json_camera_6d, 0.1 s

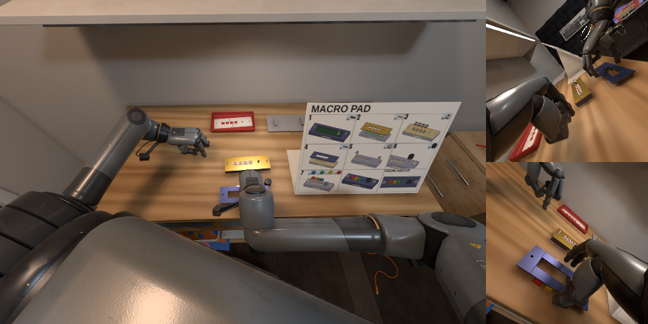R 11 99 615, 1 50 87, -2 -87 50, 67, tips 17 5 124, 27 89 125, 6 89 125, -13 40 67. L -142 -32 672, 41 48 78, -91 31 28, 0, tips 23 -44 80, 23 -47 124, 6 -44 75, -13 -40 67. Head 22 56. Camera 595, 0 -56 -83
{"right": {"position": [0.011, 0.099, 0.615], "rotation": [-1.000, 0.026, -0.002, -0.024, -0.867, 0.497], "gripper": 0.067, "thumb": [0.017, 0.005, 0.124], "index": [0.027, 0.089, 0.125], "middle": [0.006, 0.089, 0.125], "ring": [-0.013, 0.040, 0.067]}, "left": {"position": [-0.142, -0.032, 0.672], "rotation": [0.109, 0.823, -0.557, -0.908, 0.311, 0.282], "gripper": 0.000, "thumb": [0.023, -0.044, 0.080], "index": [0.023, -0.047, 0.124], "middle": [0.006, -0.044, 0.075], "ring": [-0.013, -0.040, 0.067]}, "head": [0.382, 0.978]}

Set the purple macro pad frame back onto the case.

{"right": {"position": [0.011, 0.103, 0.619], "rotation": [-1.000, 0.026, -0.003, -0.024, -0.868, 0.497], "gripper": 0.066, "thumb": [0.017, 0.007, 0.124], "index": [0.028, 0.087, 0.125], "middle": [0.006, 0.087, 0.125], "ring": [-0.013, 0.040, 0.067]}, "left": {"position": [-0.142, -0.032, 0.672], "rotation": [0.108, 0.823, -0.557, -0.908, 0.310, 0.282], "gripper": 0.000, "thumb": [0.023, -0.044, 0.080], "index": [0.023, -0.046, 0.124], "middle": [0.006, -0.044, 0.076], "ring": [-0.013, -0.040, 0.067]}, "head": [0.382, 0.978]}
